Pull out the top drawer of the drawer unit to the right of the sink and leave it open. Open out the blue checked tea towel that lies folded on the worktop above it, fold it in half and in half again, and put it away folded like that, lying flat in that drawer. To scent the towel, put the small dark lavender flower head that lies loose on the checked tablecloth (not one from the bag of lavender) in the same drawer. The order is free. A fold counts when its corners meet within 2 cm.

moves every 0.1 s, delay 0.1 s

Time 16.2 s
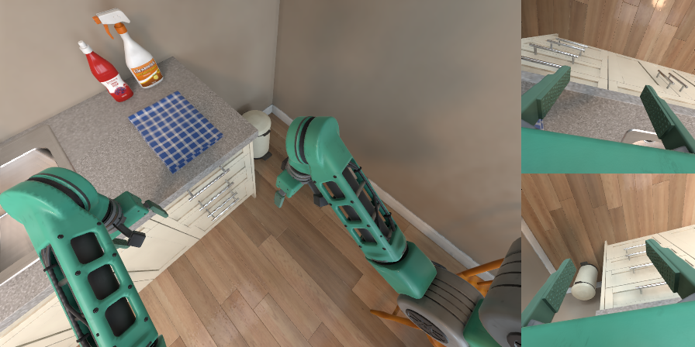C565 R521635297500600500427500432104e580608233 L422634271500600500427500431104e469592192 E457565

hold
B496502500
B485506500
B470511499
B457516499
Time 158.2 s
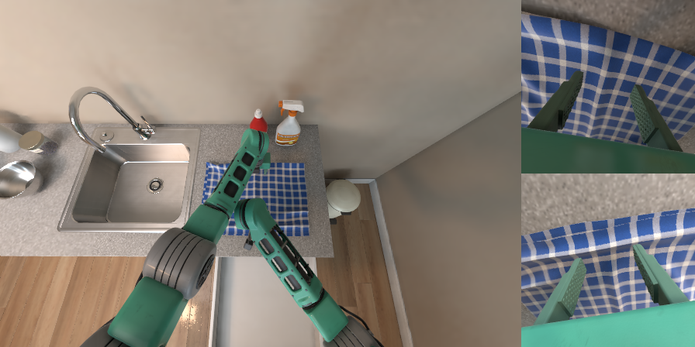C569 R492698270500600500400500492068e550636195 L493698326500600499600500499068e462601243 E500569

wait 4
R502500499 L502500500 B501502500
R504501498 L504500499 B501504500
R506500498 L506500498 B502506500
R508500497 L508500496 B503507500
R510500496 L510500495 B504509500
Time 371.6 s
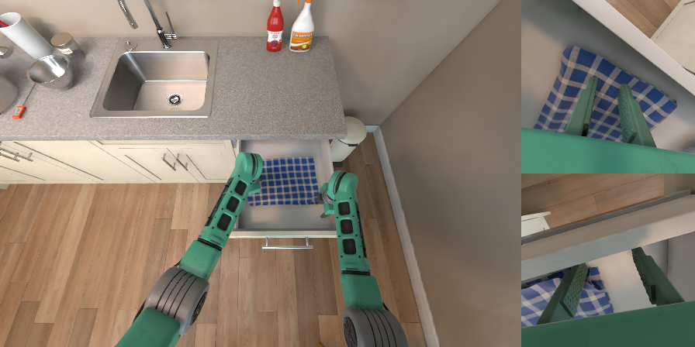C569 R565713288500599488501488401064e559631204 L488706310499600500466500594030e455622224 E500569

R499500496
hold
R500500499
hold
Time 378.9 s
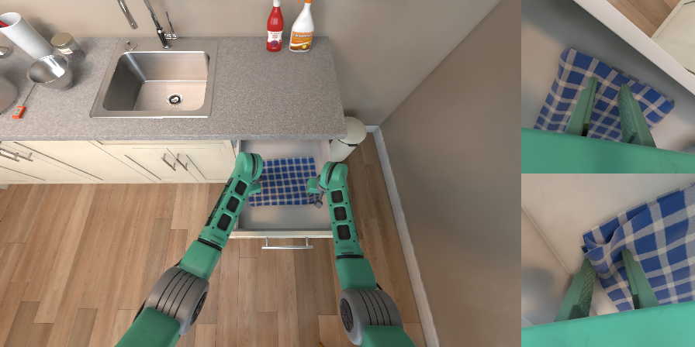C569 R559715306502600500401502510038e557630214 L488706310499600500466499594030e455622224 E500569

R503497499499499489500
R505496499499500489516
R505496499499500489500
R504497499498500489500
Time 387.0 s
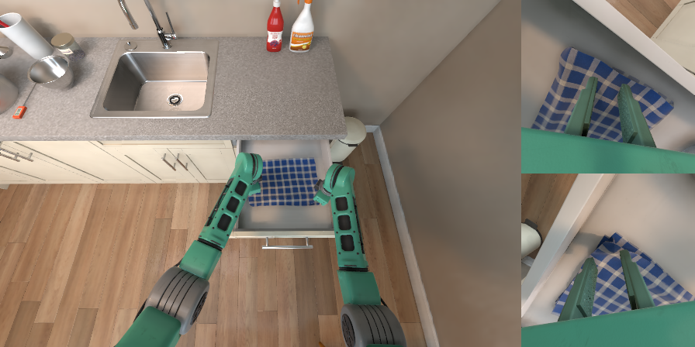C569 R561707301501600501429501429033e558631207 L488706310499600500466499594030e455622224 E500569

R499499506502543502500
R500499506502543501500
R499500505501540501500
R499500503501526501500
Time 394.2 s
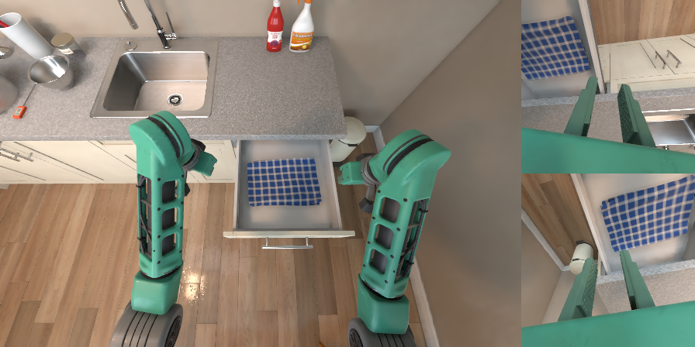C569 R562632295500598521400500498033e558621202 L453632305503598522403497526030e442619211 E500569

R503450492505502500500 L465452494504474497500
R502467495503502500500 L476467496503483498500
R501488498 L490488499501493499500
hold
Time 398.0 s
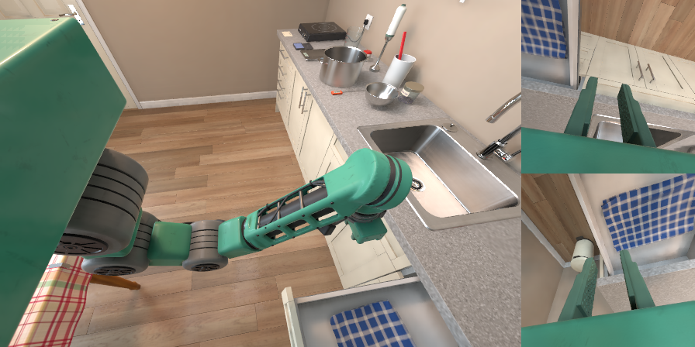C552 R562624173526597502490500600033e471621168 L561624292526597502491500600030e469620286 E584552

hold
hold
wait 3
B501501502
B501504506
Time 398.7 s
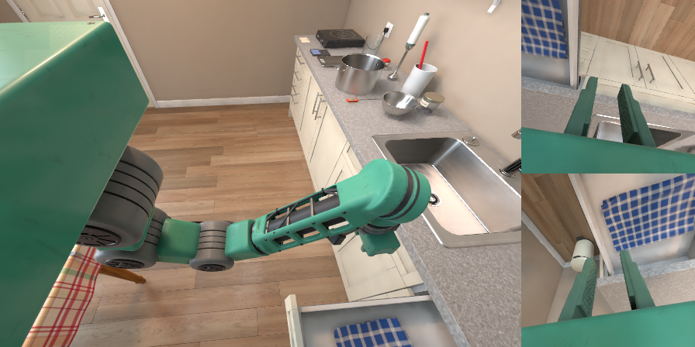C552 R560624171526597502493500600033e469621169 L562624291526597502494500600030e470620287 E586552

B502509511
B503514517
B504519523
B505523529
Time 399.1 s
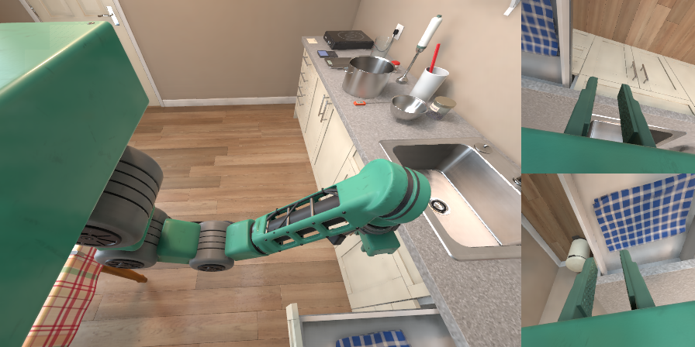C552 R560624171526597502493500600033e469621169 L562624291526597502494500600030e470620287 E586552

B506528535
B507532540
B507536545
B508539550
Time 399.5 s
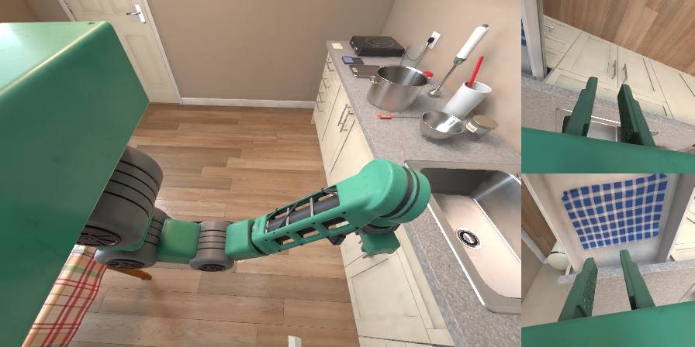C552 R560624171526597501493500600033e469621169 L562624291526597502494500600030e470620287 E586552

B508543555
B509548560
B509551564
B510554568
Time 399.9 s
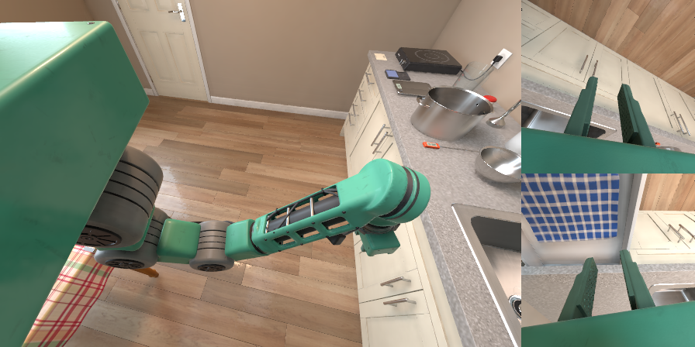C552 R560624171526597501493500600033e469621169 L562624291526597502494500600030e470620287 E586552

B510556570
B510560574
B510562577
B510564581
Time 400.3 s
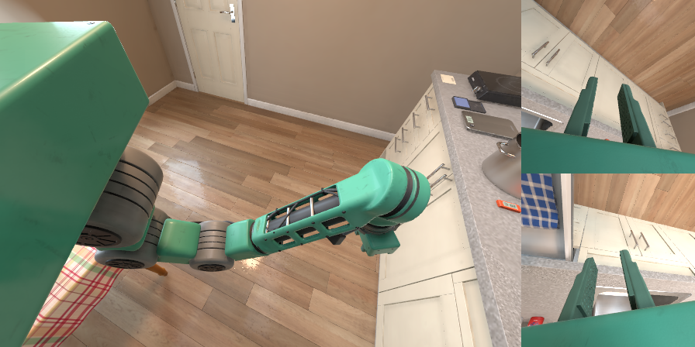C552 R560624171526597501493500600033e469621169 L562624291526597501494500600030e470620287 E586552

B511565583
B511567584
B511568585
B511570587
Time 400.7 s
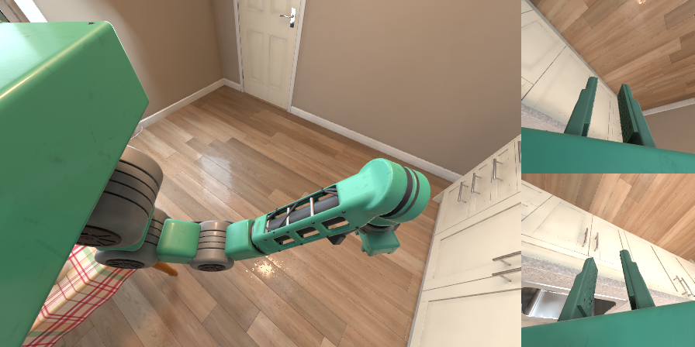C552 R560624171526597501493500600033e469621169 L562624291526597501494500600030e470620287 E586552

B511570587
B511570587
B511570588
B511569587
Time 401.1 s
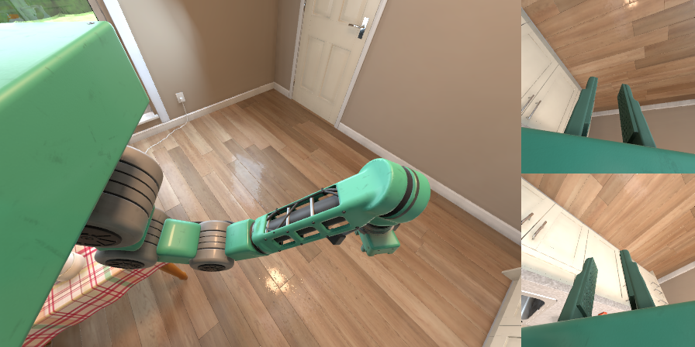C552 R560624171526597501493500600033e469621169 L562624291526597501494500600030e470620287 E586552

B511569586
B511568585
B511566583
B511565582
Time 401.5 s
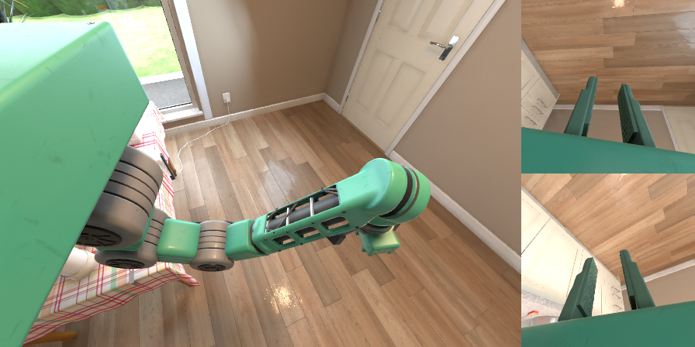C552 R560624171526597501493500600033e469621169 L562624291526597501494500600030e470620287 E586552

B510564580
B510562577
B510559574
B510555570
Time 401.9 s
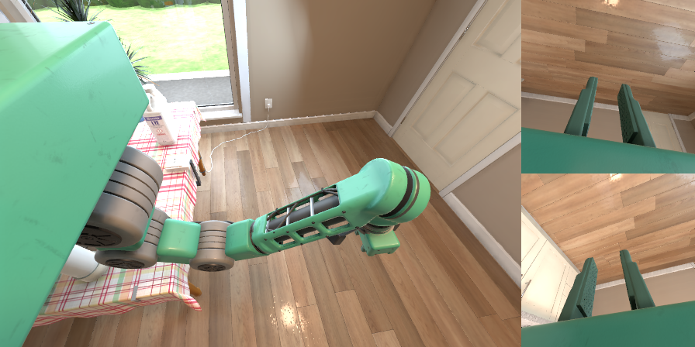C552 R560624171525597501493500600033e469621169 L562624291526597502494500600030e470620287 E586552

B510552566
B509549562
B508546558
B508542553
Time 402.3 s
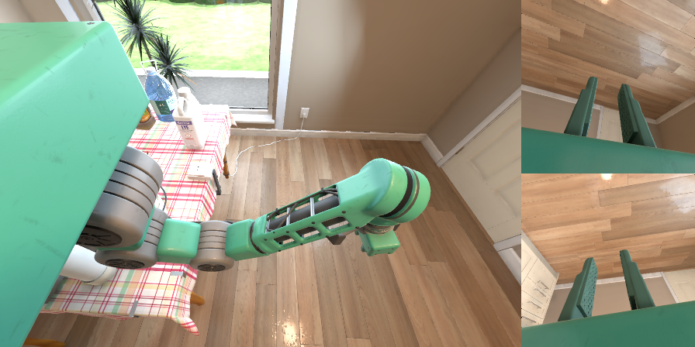C552 R560624171526597502493500600033e469621169 L562624291526597502494500600030e470620287 E586552

B508539548
B507534543
B506529537
B505525532
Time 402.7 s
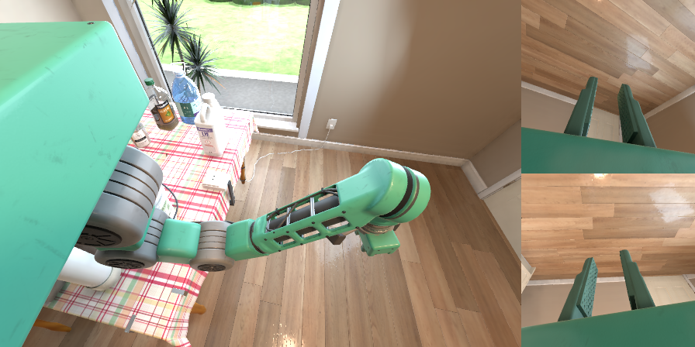C552 R560624171526597501493500600033e469621169 L562624291526597502494500600030e470620287 E586552

B505521527
B504517521
B503512515
B502507509
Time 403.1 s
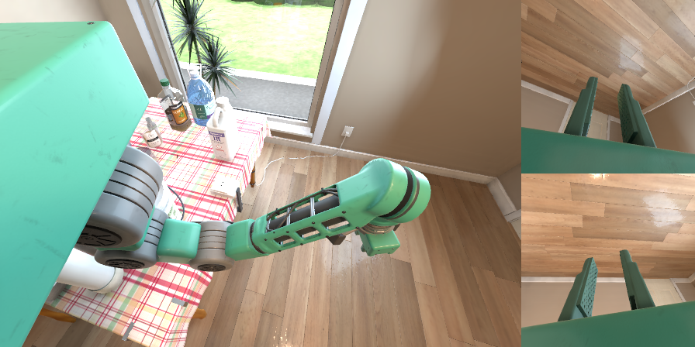C552 R560624171526597501493500600033e469621169 L562624291526597502494500600030e470620287 E586552

hold
hold
hold
hold
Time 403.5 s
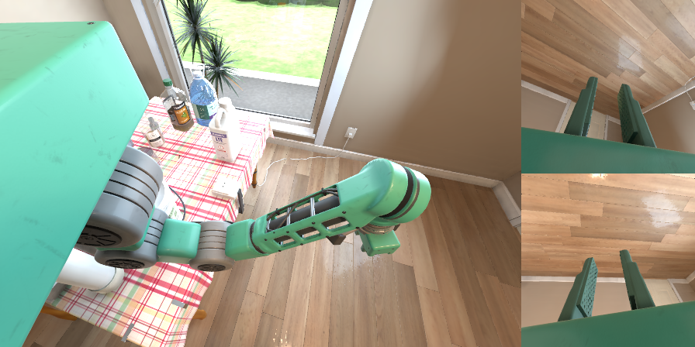C552 R560624171526597501493500600033e469621169 L562624291526597502494500600030e470620287 E586552

hold
B498501500
B490504500
B476509500
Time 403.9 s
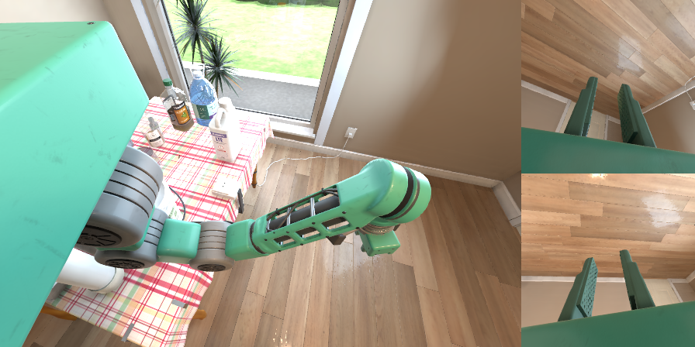C552 R561624171526597501493500600033e469621169 L563624291526597502494500600030e470620287 E586552

B465513500
B462514500
B469511500
B485506500
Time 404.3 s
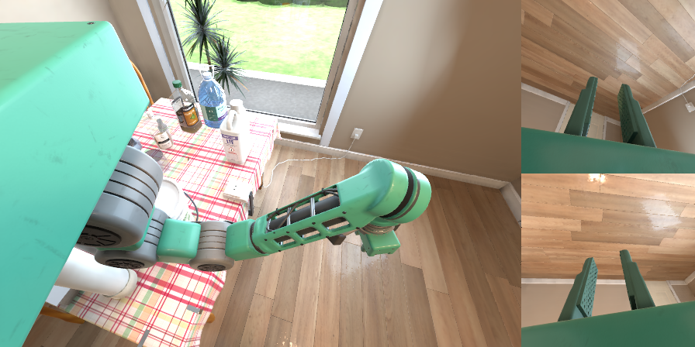C552 R560625171525597502493500600033e469621169 L562624291526597502494500600030e471620287 E586552

hold
hold
hold
hold
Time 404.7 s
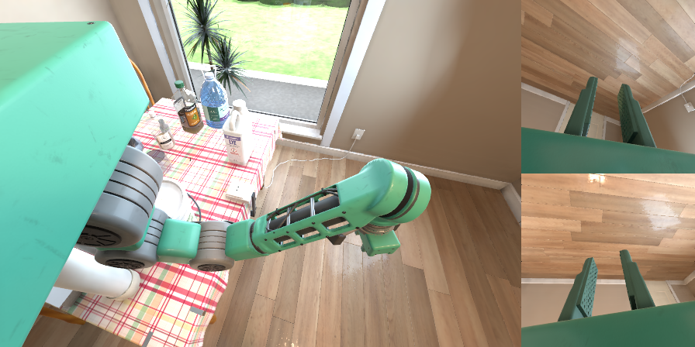C552 R560624171526597502493500600033e469621169 L562624291526597502494500600030e470620287 E586552

hold
hold
L488500525503503501500
L476500550505506502500
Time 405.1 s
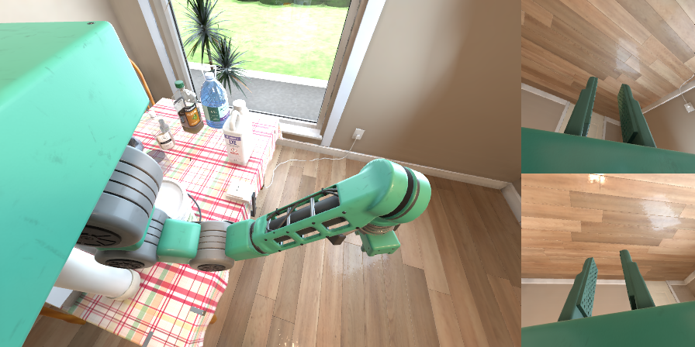C552 R560624171526597501493500600033e469621169 L561624294526597503495499600030e469620288 E586552

L469501565507507503500
L470501565507508503500
L471500564507508502500
L470500565507508502500
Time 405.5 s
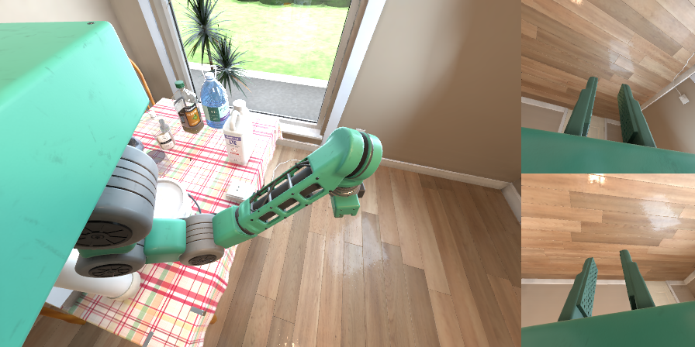C552 R560624171526597502493500600033e469621169 L549624319523597508506490599030e461618291 E586552

L470500566508507503500
L470500565508507503500
L471500564508508503500
L470500564507508503500
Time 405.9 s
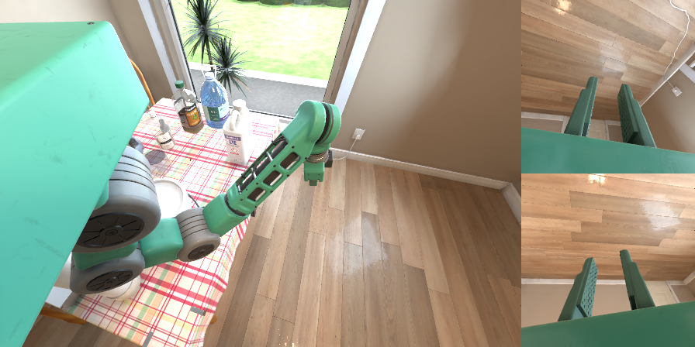C552 R560624171526597502493500600033e469621169 L537624346521596516518480596030e458618295 E586552

L471500564507507503500
L470500564508507502500
L467500562508508502500
L462501559508508503500
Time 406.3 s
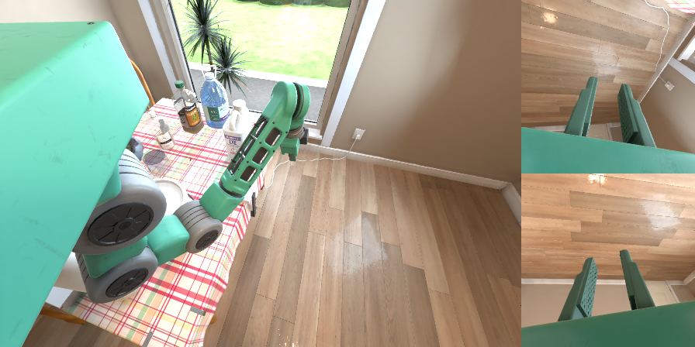C552 R560624171526597502493500600033e469621169 L524624371520595523529472592030e458618301 E586552

L454503553507508504500
L448505545506507505500
L441507536504507507500
L437508528502507508500
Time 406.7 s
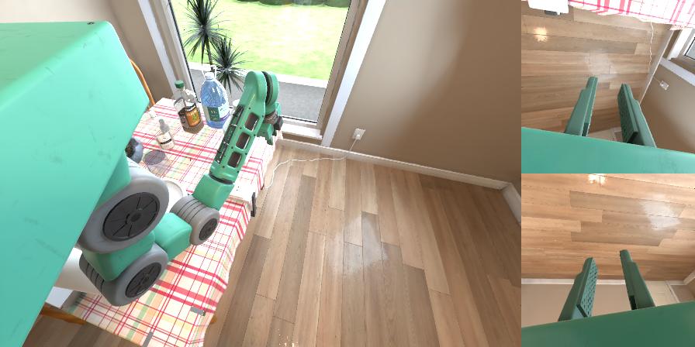C552 R560624171526597502493500600033e469621169 L504626390517595528540468586030e454618304 E586552

L434508521502506508500
L431509517502506508500
L430509514501506508500
L431509514501506508500
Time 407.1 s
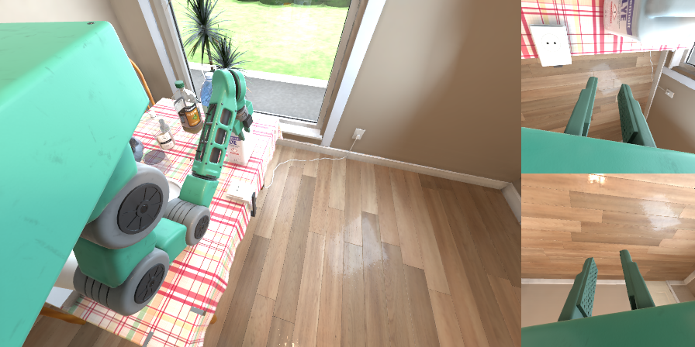C552 R560624171526597502493500600033e469621169 L476630397509596528551471581030e449618302 E586552

L432508515501506508500
L432509514501506508500
L431509514501506508500
L431509515502506508500
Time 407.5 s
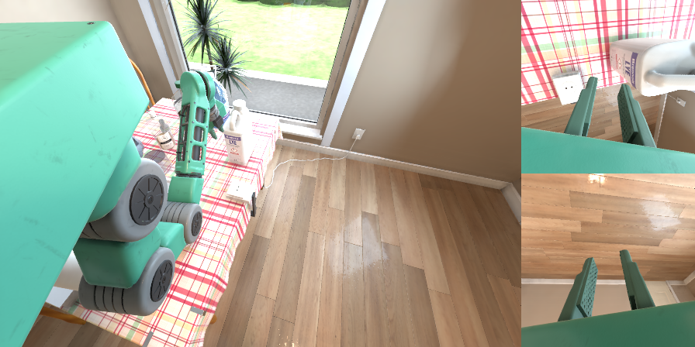C552 R560624171526597502493500600033e469621169 L448633403502596529561476575030e445618302 E586552

L432509515502506508500
L433510515502506508500
L434515517501506509500
L437522519501507509500
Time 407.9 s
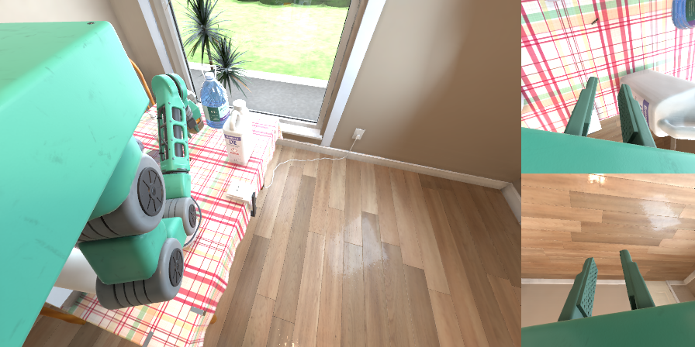C552 R560624171526597502493500600033e469621169 L421638409494595531570482569030e440619306 E586552

L447534521496508505500
L458545522490508501500
L472553524485508498500
L484557523485507497500
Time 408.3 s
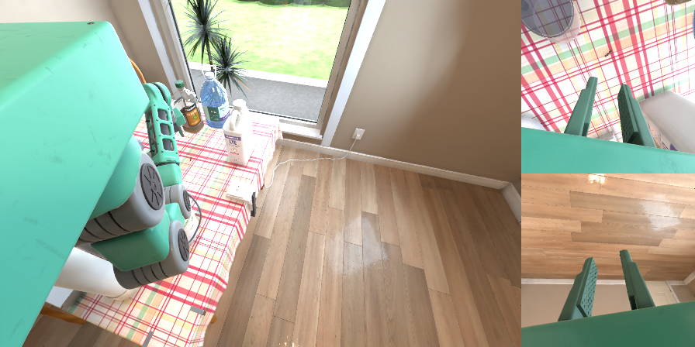C552 R560624171526597502493500600033e469621169 L403655418495598519578492562030e434617319 E586552

L492557521486507497500
L495554519487506497500
L497540516490505498500
L499519509
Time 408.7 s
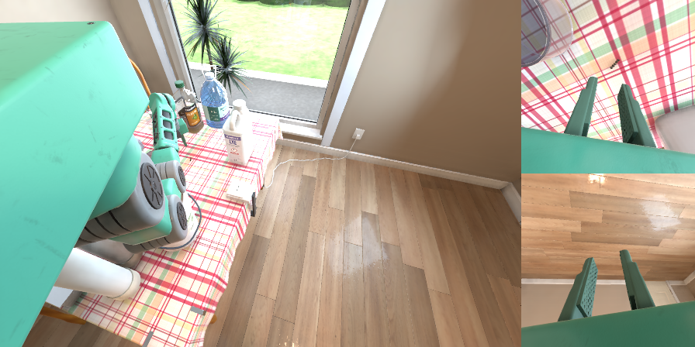C552 R560624171526597502493500600033e469621169 L399676425500600501583500556030e428612335 E586552

Le499483506
Le500485501
L502501500500500500500
hold
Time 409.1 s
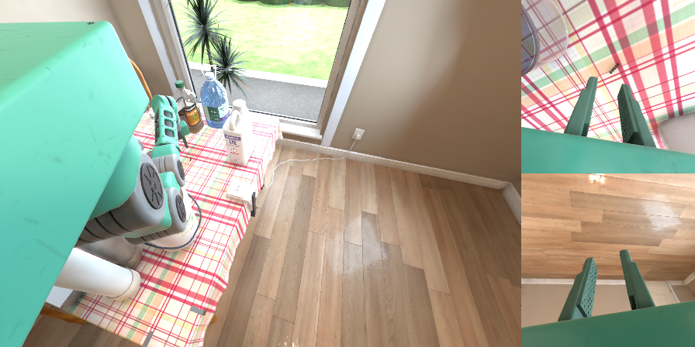C552 R560624171526597502493500600033e469621169 L400677426500600500583500555030e428611336 E586552

hold
hold
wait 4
L503512501500506500500
L505524502500513500500
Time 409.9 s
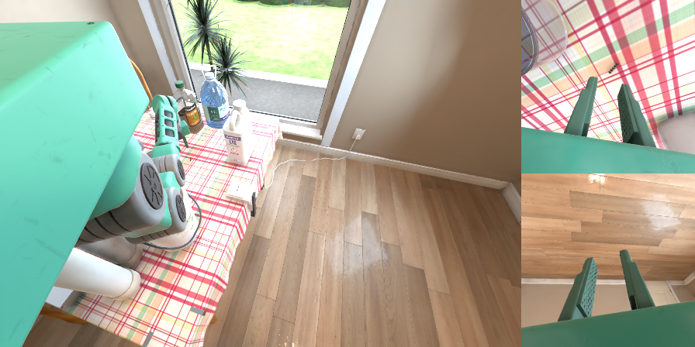C552 R560624171526597502493500600033e469621169 L400677426500600500584500555030e428611336 E586552

L507532501500517500500
L505528502500516500500
L504524502500513500500
L503521502501509500500
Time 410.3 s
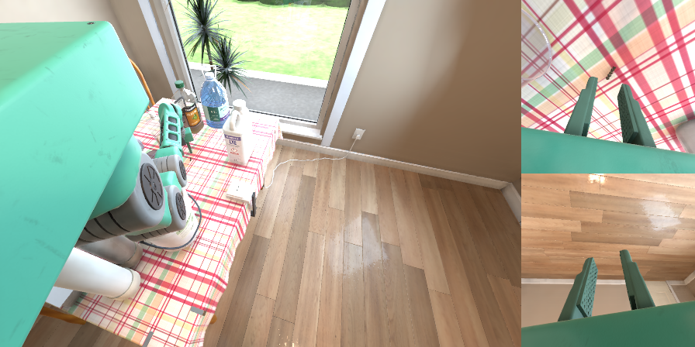C552 R560624171526597502493500600033e469621169 L402689427500600499594500535030e429613338 E586552

L502519500
L501517499
L500515500500500500500
L500514501
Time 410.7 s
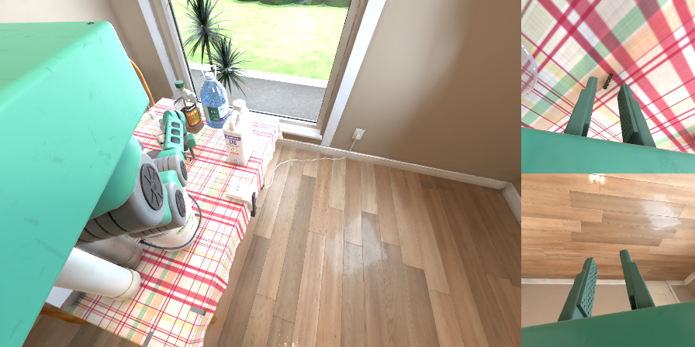C552 R560624171526597502493500600033e469621169 L403696427500600500595500530030e429614338 E586552

L500509501
L500504500
hold
hold
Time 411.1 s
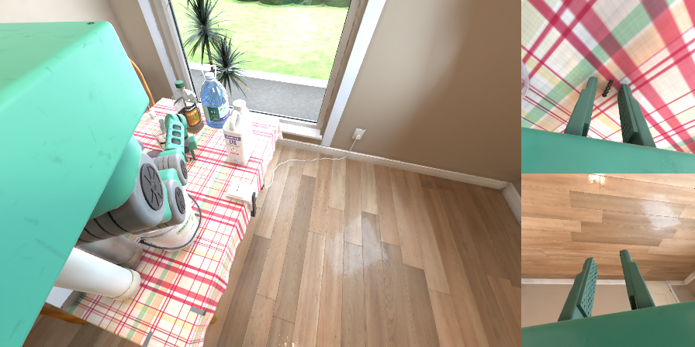C552 R560624171526597502493500600033e469621169 L403699427500600500595500530029e429614339 E586552

L500502500500500500477
L500503500
L500504500
hold
L500505500
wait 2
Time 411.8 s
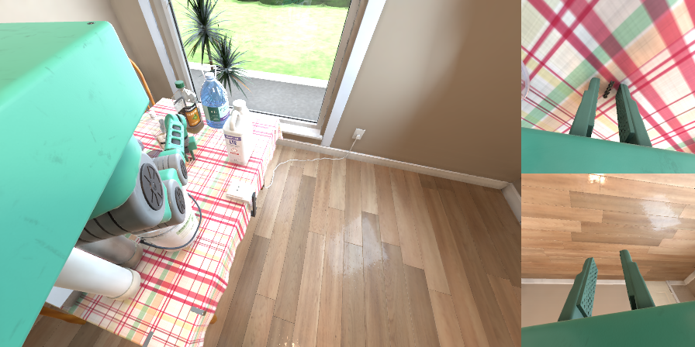C552 R560624171526597502493500600033e469621169 L403700427500600500595500530015e429614339 E586552

hold
hold
L500482499
L500463499500500500497
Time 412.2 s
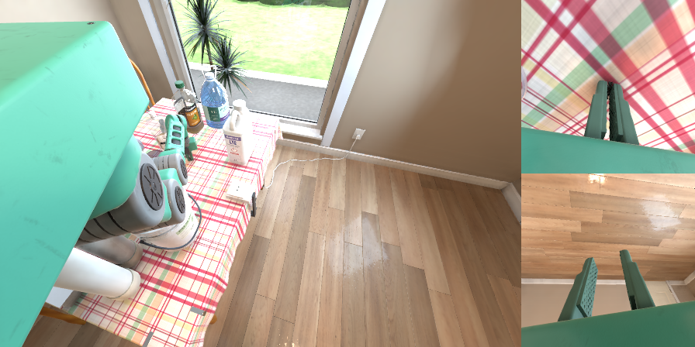C552 R560624171526597502493500600033e469621169 L403700427500600500595500530006e429614339 E586552

L500450500
L500451497
L501450493502497500500
L501450490505493500500
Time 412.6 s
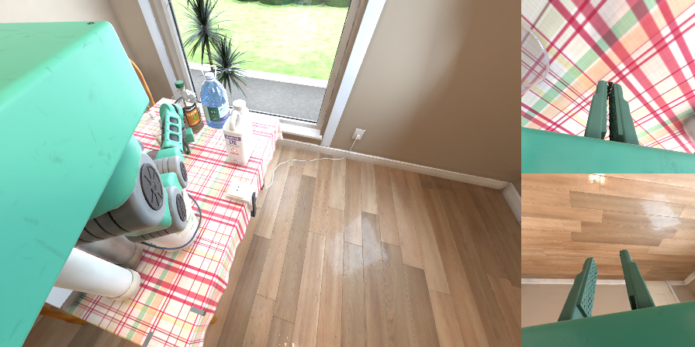C552 R560624171526597501493500600033e469621169 L403681426500600501595500530006e430613334 E586552

L502446485510487501500
L502442482514481501500
L507441479516479501500
L513444478516479501500
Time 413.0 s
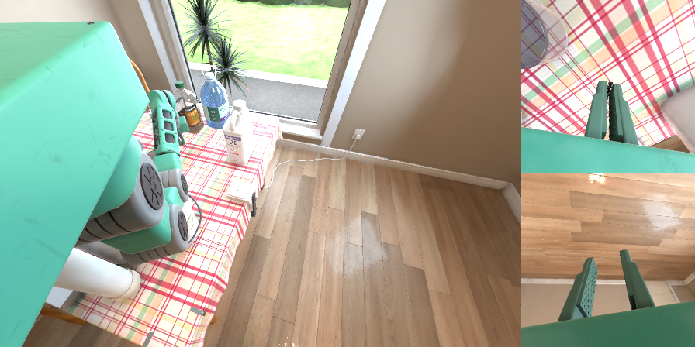C552 R560624171526597501493500600033e469621169 L404659420497599517587494548006e434617319 E586552

L526449478513481500500
L539457478509483497500
L551468480504487494500
L559477482500491493500e512496485
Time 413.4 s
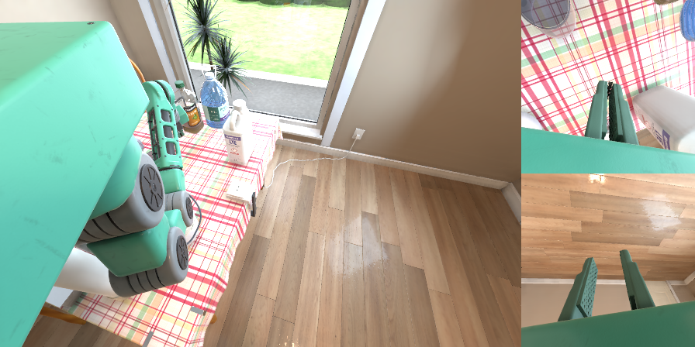C552 R560624171526597501493500600033e469621169 L416640411492594532573484567006e440620307 E586552

L565484483498493492500e511495489
L567488485498494492500e510497491
L568491485498494492500e510500493
L568491486499494492500e509500496
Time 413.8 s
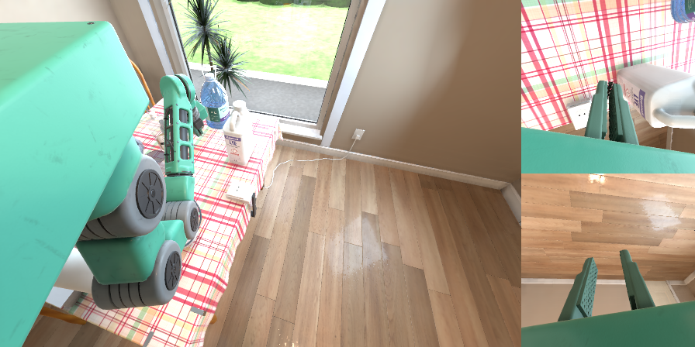C552 R560625171526597501493500600033e469621169 L442635405499595530564477574006e444620302 E586552

L568491486499494492500e509500498
L568490486499494492500e509500501
L568491486498494492500e510499503
L568491486498494492500e511499506
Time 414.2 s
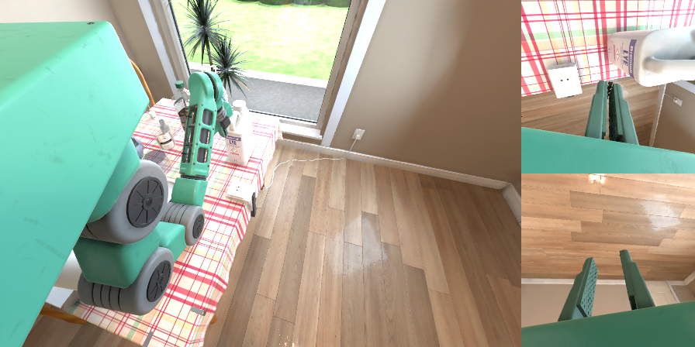C552 R560625171526597501493500600033e469621169 L469631399506595529554472579006e448620302 E586552

L568491486499494492500e513499506
L567491485499494492500
L565492480499494492500
L563492475498494492500
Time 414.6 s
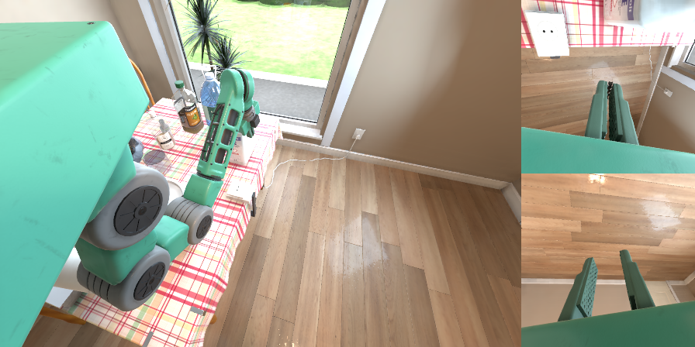C552 R560624171526597501493500600033e469621169 L496627393513595528544469584006e454619304 E586552

L559494466497493493500
L554495459496492494500
L546497451494492495500
L539498446493492496500
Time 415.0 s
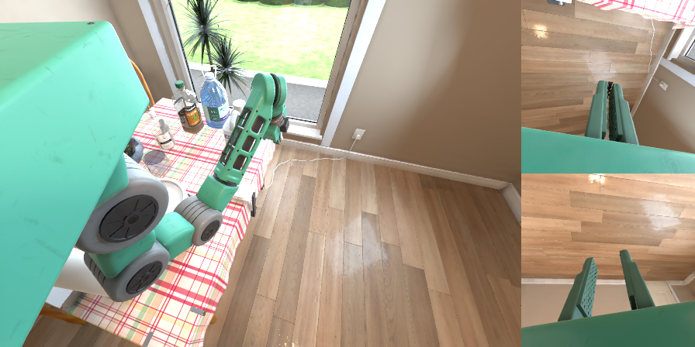C552 R560624171526597501493500600033e469621169 L519625379519595526532469590006e458620302 E586552

Re500501500 L534499441493492497500e499494483
L530500439493493498500
L528500437493493497500
L529501438493493497500
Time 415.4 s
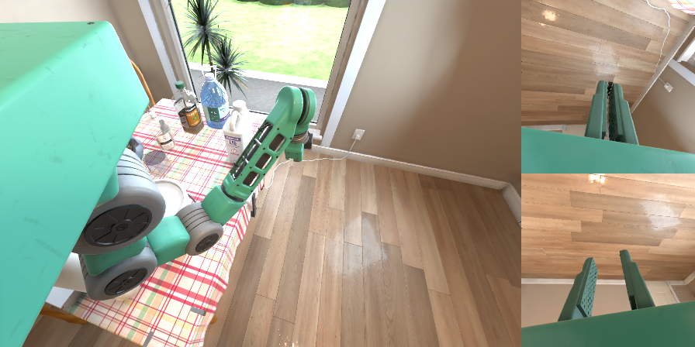C552 R560625171526597501493500600033e469622169 L533625355520596519521477595006e458620296 E586552

L529500438492493497500
L529500437492493498500
L529500437492492498500
L529500437493492498500
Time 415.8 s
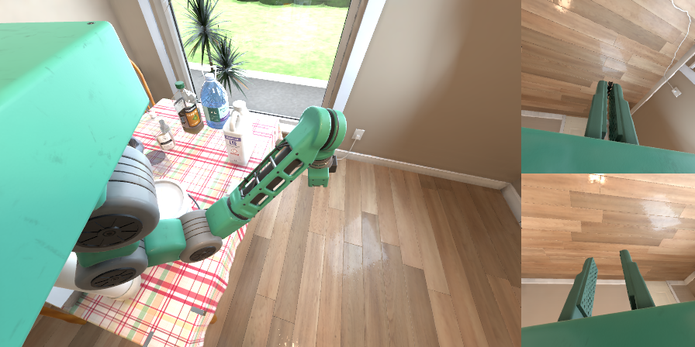C552 R560625171526597501493500600033e469622169 L545625329522597512509485598006e461620292 E586552

L529500438493493497500
L529500438493493497500
L530500438492492497500
L528500442493493497500
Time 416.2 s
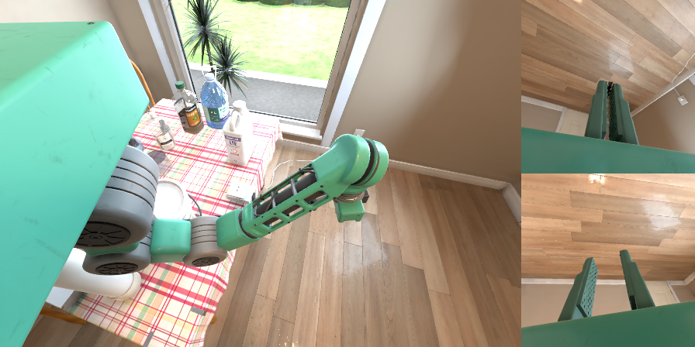C552 R560625171526597501493500600033e469622169 L556625304524597506498494600006e468621289 E586552

L518500462495496498500
hold
hold
hold
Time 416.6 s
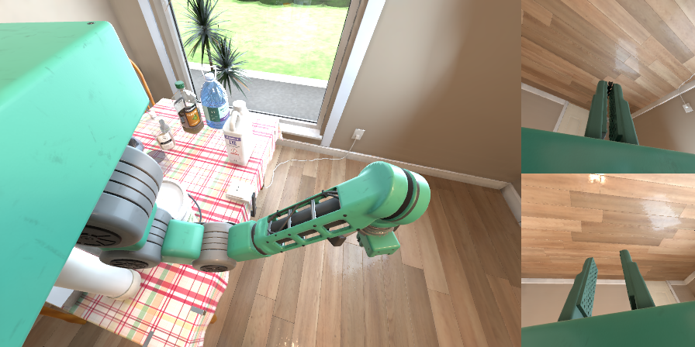C552 R560625171526597501493500600033e469622169 L563625291526597502492500600006e471622287 E586552

hold
hold
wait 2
L500499500
hold
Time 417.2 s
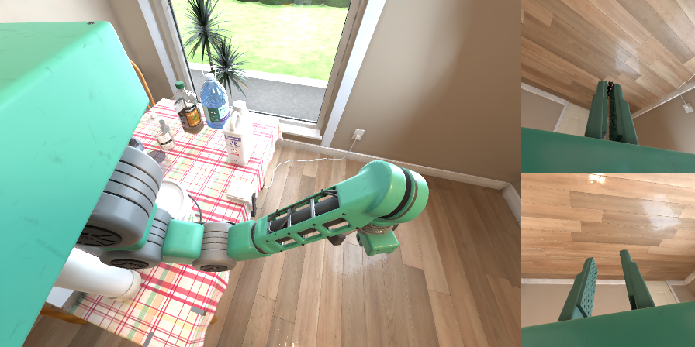C552 R560625171526597502493500600033e469622169 L562625291526597502493500600006e471622287 E586552

hold
hold
E499500
E487502
E464505
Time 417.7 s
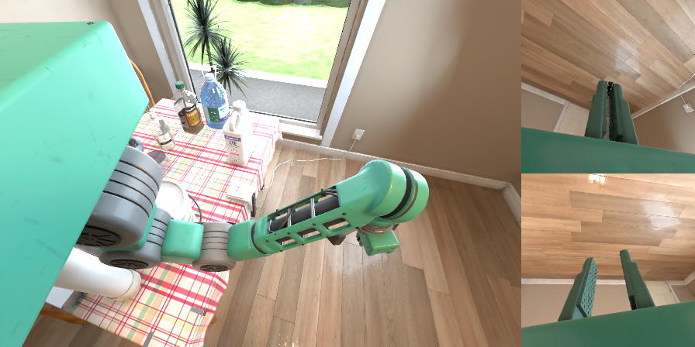C552 R561625171526597502492500600033e470622168 L562625292526597502492500600006e471622287 E585552

E434509
E402512
E375515
E354518
